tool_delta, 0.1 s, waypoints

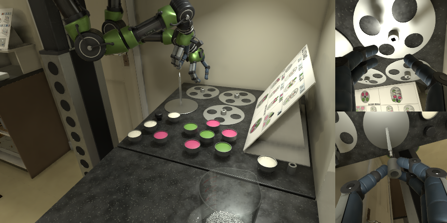R 30 285 950, -25 96 10, -57 -7 -82, 10, tips 0 -12 145, 12 17 146, -12 13 146. L 146 413 1097, 19 94 -28, 83 0 56, 42, tips 0 30 146, 12 -29 147, -12 -29 147. Base. Camera 1353, -4 48 88, 100 7 0

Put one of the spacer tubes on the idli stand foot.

R502498510504506499490t500512494i500485494m500491497 L500500500500500500499t500500500i500500500m500500500 B500500500
